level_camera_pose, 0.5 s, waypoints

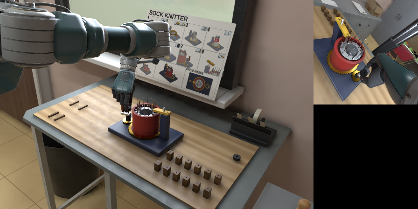R -93 535 952, 0 100 1, -20 1 -98, 9, tips 17 30 124, 15 65 126, 6 45 63, -10 43 56, -22 42 51. Base. Camera 636, 2 48 88, 100 -4 0
R477634488500600501480501402009t500500500i500500500m500500500r500500500l500500500 B500500500

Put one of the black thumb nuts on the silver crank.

R477634488500600501480501402000t500511497i502486496m500499500l501499501
